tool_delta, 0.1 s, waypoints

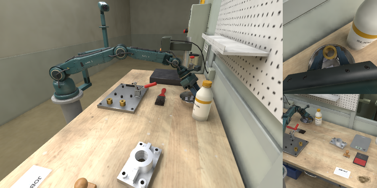R 310 347 631, 56 72 -42, -60 0 -80, 40. Camera 413, -1 47 89, 100 2 0

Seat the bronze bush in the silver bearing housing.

R515500478500499499490
